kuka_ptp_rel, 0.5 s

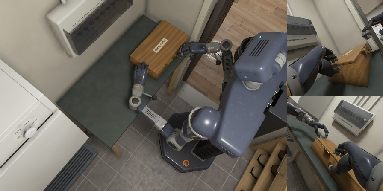R joints 50 -18 -5 127 68 -89 -69, 362 -191 965, 46 33 -83, 67 48 56, 46, tips 15 16 125, 21 77 125, 4 78 125, -12 78 121, -27 80 109. L joints 30 12 -32 84 95 -62 -78, 496 10 946, 27 -77 -58, -36 48 -80, 21, tips 15 -29 125, 21 -64 125, 4 -65 125, -12 -65 122, -27 -68 110. Torso joints 611. Base. Camera 156 540 2120, 20 -31 -93, -79 -61 3

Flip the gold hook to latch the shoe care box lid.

R: PTP_REL {A1 2.05, A2 -3.44, A3 1.83, A4 -6.56, A5 9.54, A6 1.78, A7 -10.91}
R: GRIP(79.6)
R: SET_thumb({thumb_x 0.1, thumb_y -17.2, thumb_z 0.0})
R: SET_index({index_x 0.0, index_y 16.9, index_z 0.0})
R: SET_middle({middle_x 0.0, middle_y 16.4, middle_z 0.1})
R: SET_ring({ring_x 0.0, ring_y 16.9, ring_z 0.0})
R: SET_little({little_x 0.0, little_y 14.7, little_z -2.1})
L: PTP_REL {A1 3.01, A2 -1.88, A3 1.44, A4 3.24, A5 -1.66, A6 -4.23, A7 1.85}
L: GRIP(20.8)
